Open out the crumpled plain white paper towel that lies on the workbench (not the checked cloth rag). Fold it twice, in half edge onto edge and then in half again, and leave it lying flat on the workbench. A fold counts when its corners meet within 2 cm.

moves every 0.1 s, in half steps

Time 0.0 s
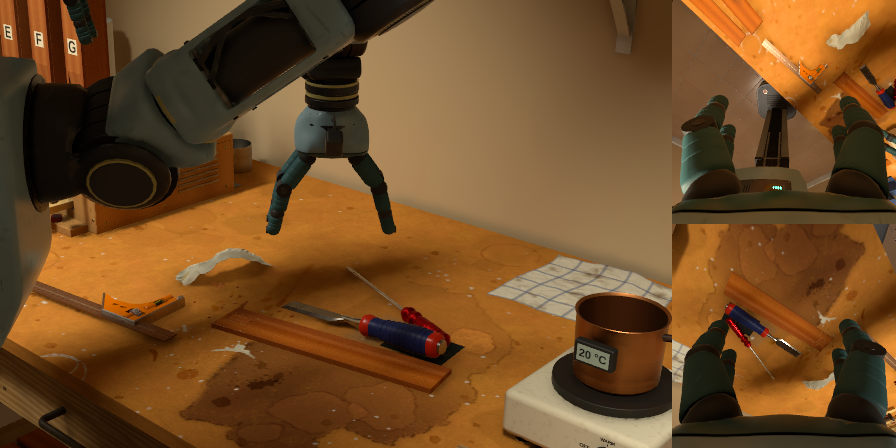C521 R501605531500600500400500494111t519434631i519566631m481566631r481434631e510525458 L408559568500600500600500506112t519566631i519434631m481434631r481566631e356524515

R499498497t500501500i500499500m500499500r500501500 L497500497
R491498507t500512500i500488500m500488500r500512500
R483498524
R473498539t500511499i500489499m500489499r500511499
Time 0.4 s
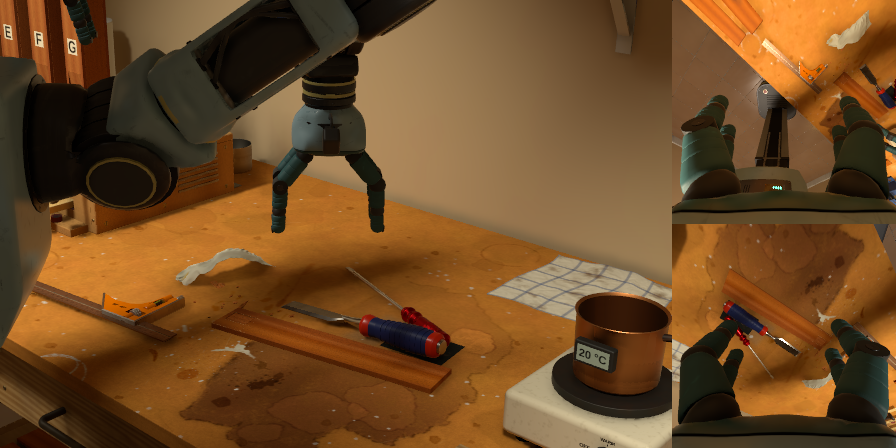C521 R499605533500600500400500494094t519445631i519556632m481556632r481444632e510526460 L408559568500600500600500506112t519566631i519434631m481434631r481566631e356524515

R470500549t500511499i500490499m500490499r500510499
R473500539t500512500i500489500m500489500r500511500
R483500524t500513500i500488500m500488500r500512500
Rt500513500i500488500m500488500r500512500 L498498495
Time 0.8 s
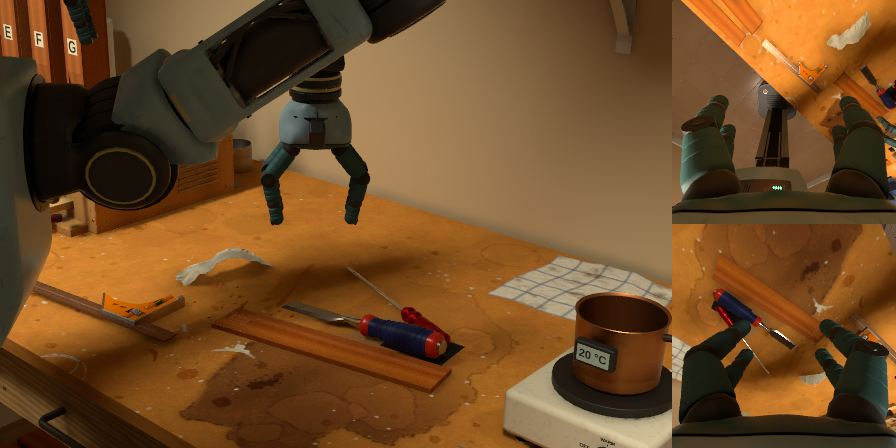C521 R496605539500600499400500494066t519460631i519543631m481543631r481457631e512527468 L408559568500600500600500506112t519566631i519434631m481434631r481566631e356524515

Rt500512500i500488500m500488500r500512500
Rt500512500i500488500m500488500r500512500
Rt500511500i500488500m500488500r500512500
Rt500505500i500489500m500489500r500511500
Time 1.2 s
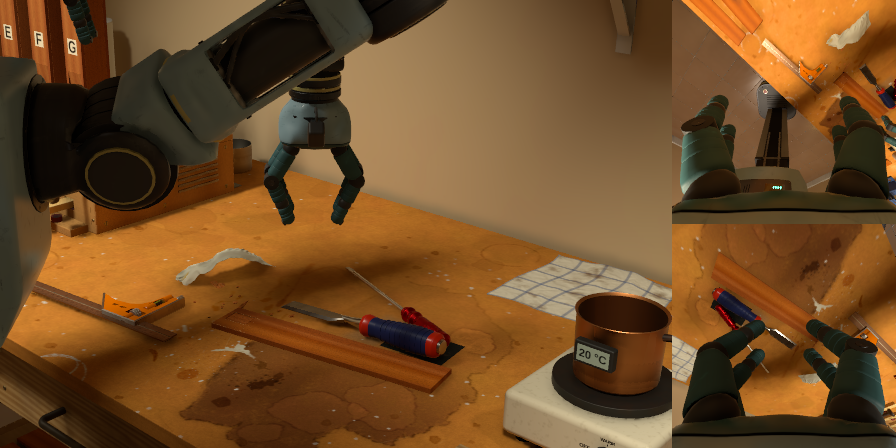C521 R496605539500600500400500494038t519474631i519529631m481529631r481471631e512528468 L408559568500600500600500506112t519566631i519434631m481434631r481566631e356524515

Rt500504500i500495500m500495500r500505500
R497496497t500501500
Rt500505499i500494498m500494498r500506498
Rt500501500i500498500m500498500r500502500
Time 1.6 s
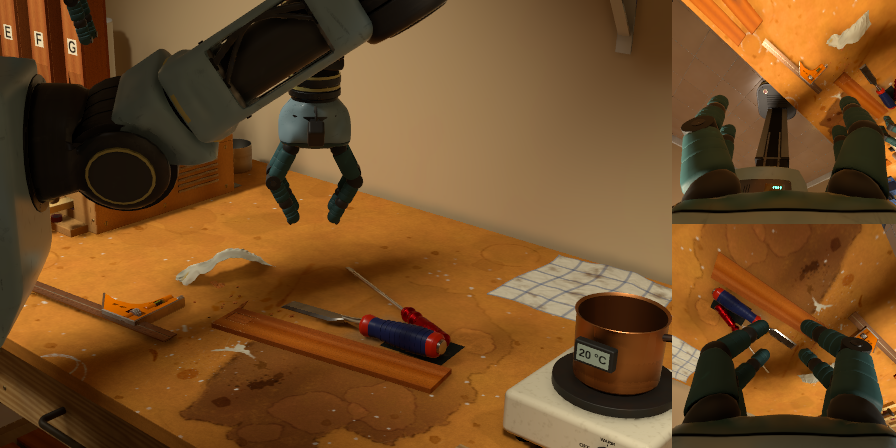C521 R496605539500600500400500494029t519478631i519524631m481524631r481476631e512527468 L408559568500600500600500506112t519566631i519434631m481434631r481566631e356524515

R497498497t500504499i500493498m500493498r500507498
Rt500499501i500500501m500500501r500500501
hold
Ri500502501m500502501r500498501
Rt500499500
R500498500502500501500
R506502506504502506500e513520498
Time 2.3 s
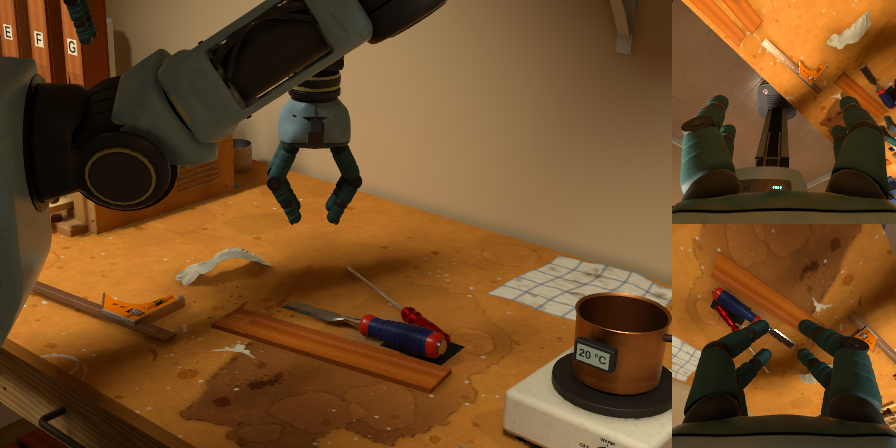C521 R496605539500600500400500494029t519477631i519523631m481523631r481477631e512527468 L408559568500600500600500506112t519566631i519434631m481434631r481566631e356524515

R513506517507504511500e526542499
R519514530510506519500e536566500
R523524542513506524500e543588505
R521538554515504529500e545608516
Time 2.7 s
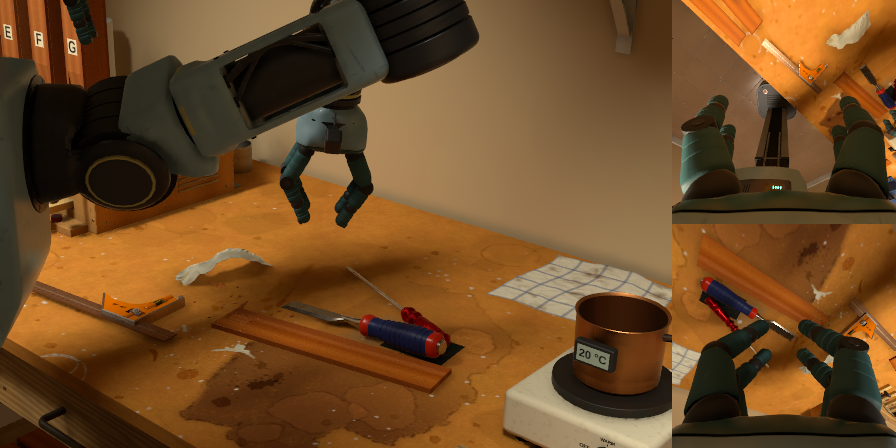C521 R499608545489599506401489497029t519477631i519523631m481523631r481477631e517536467 L408559568500600500600500506112t519566631i519434631m481434631r481566631e356524515

R510554567514500533500e544626533
R492570580511496534500e534638559
R471584594507490532500e519640583
R444594603504482529500e499638608
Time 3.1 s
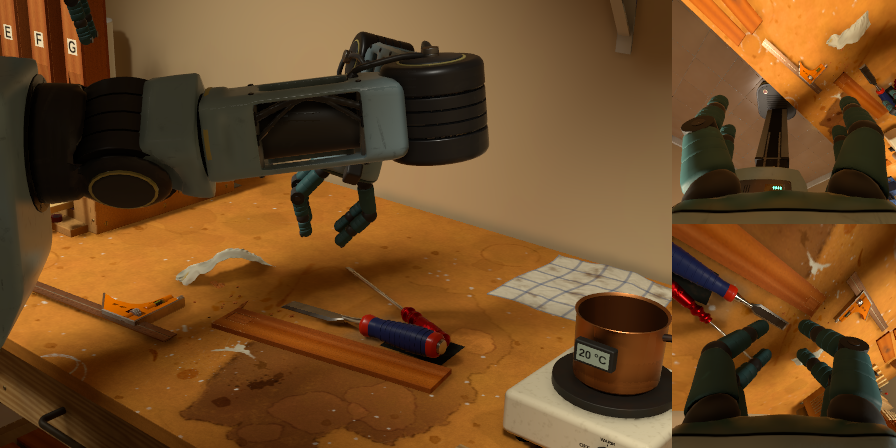C521 R498619558469595510405470493029t519477631i519523631m481523631r481477631e524558475 L409559568500600500600500506112t519566631i519434631m481434631r481566631e356524515

R416596610500474523500e478620632
R391590614497466514500e452598651
R373572616497458501500e428568665
R368550614498452489500e408534669
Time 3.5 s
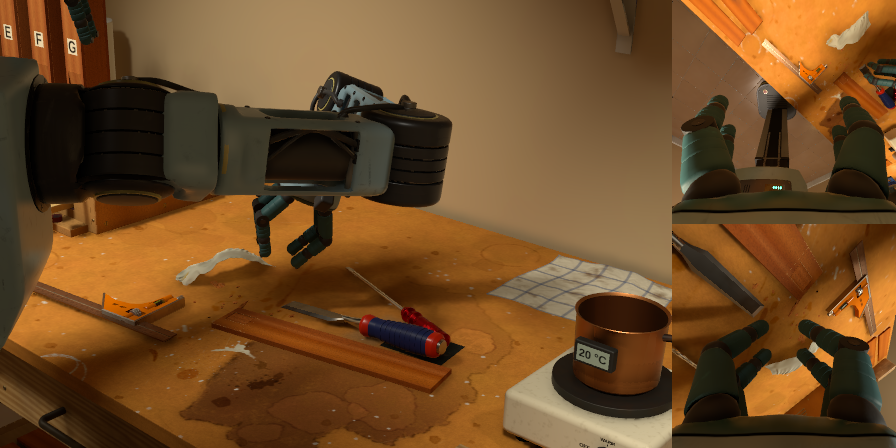C521 R481634577460591501411461476029t519477631i519523631m481523631r481477631e518576498 L409559568500600500600500506112t519566631i519434631m481434631r481566631e356524515

R372526607502452477500e396498658
R387498602505452468500e385476642
R407472594510456461500e385454620
R427454584513462458500e388444598
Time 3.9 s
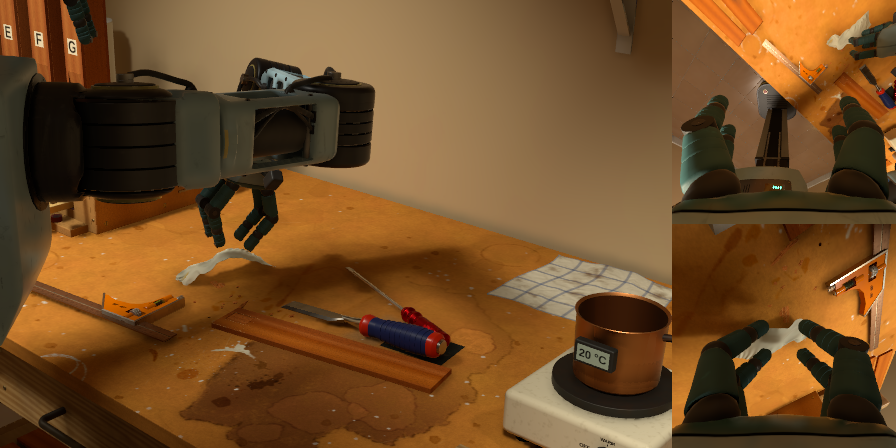C521 R463634594476597493416475452029t519477631i519523631m481523631r481477631e500574522 L408559568500600500600500506112t519566631i519434631m481434631r481566631e356523515

R446444574515470459500e398444576
R461440562515476463500e415448554
R474444548513482469500e431456537 Le503504503
R483458530510488478500e451468523
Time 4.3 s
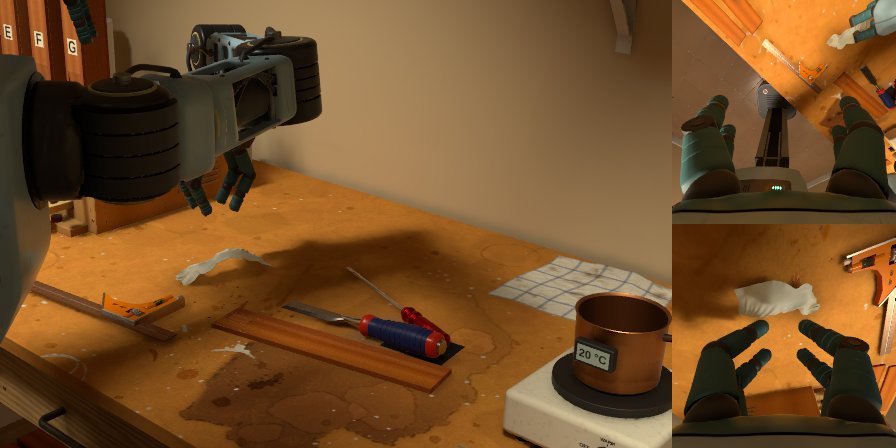C521 R458625604496600498420496440029t519477631i519523631m481523631r481477631e486565532 L408559568500600500600500506112t519566631i519434631m481434631r481566631e356523515

R491476514507494488500
hold
hold
R499498497
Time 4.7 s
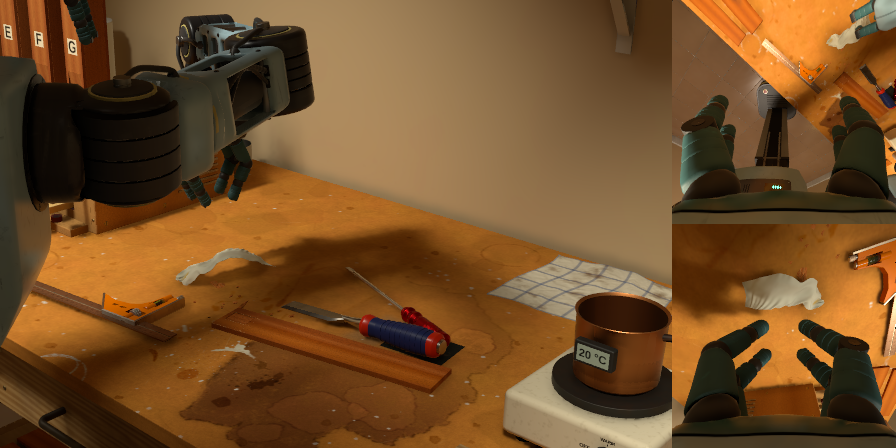C521 R457624606500600500421500438029t519477631i519523631m481523631r481477631e483563533 L409559568500600500600500506112t519566631i519434631m481434631r481566631e356524515

hold
hold
R501520479500502500500
R505542462
R511562446500504500500
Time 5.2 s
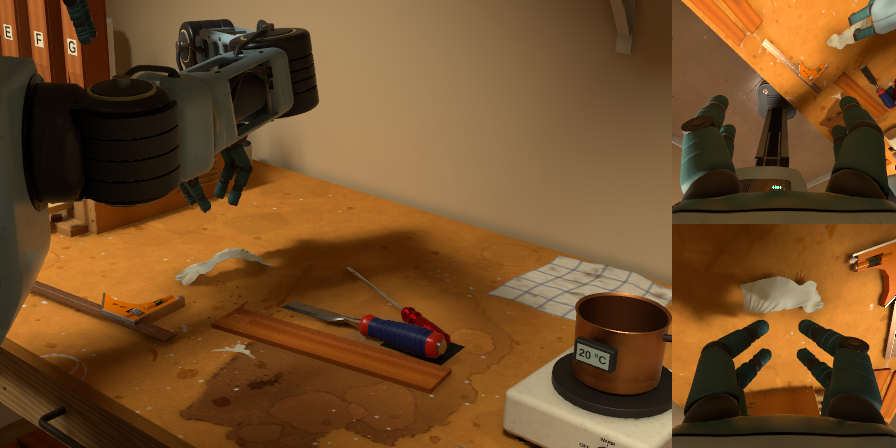C521 R457626604500600500421500439029t519477631i519523631m481523631r481477631e486564532 L408559568500600500600500506112t519566631i519434631m481434631r481566631e356524515

R511566445
R508562454
R503554467
R500546481
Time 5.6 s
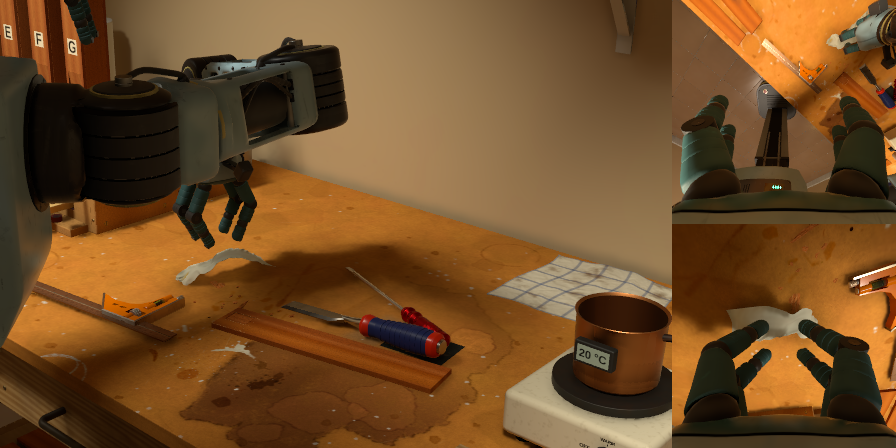C521 R459637596500600500420500440029t519477631i519523631m481523631r481477631e492567528 L409559568500600500600500506112t519566631i519434631m481434631r481566631e356524515

R500542489
R500540494
R499536496
R499524497
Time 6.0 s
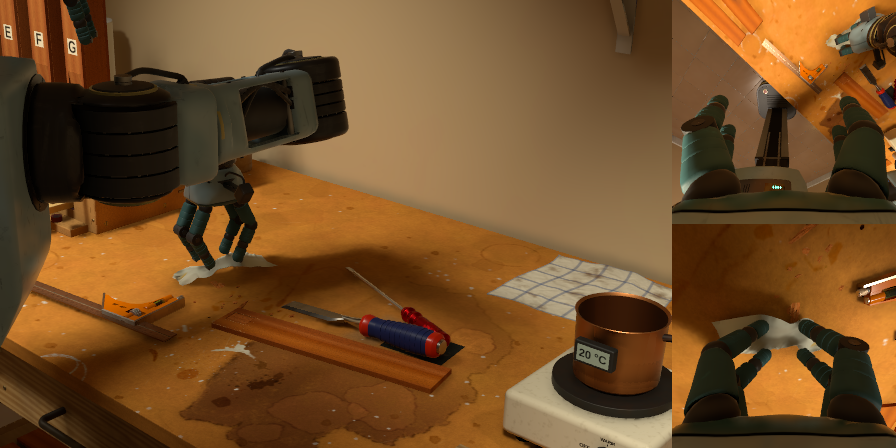C521 R459644595500600500420500440029t519477631i519523631m481523631r481477631e492570528 L408559568500600500600500506112t519566631i519434631m481434631r481566631e356524515

hold
hold
hold
hold
R483500500
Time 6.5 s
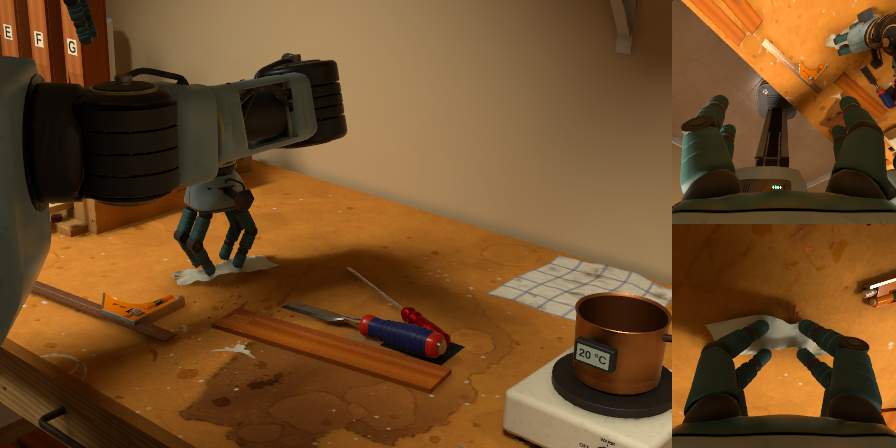C521 R459646595500600500420500440029t519477631i519523631m481523631r481477631e492571528 L408559568500600500600500506112t519566631i519434631m481434631r481566631e356524515

R467500503
R453502506
R450500508
R450502508
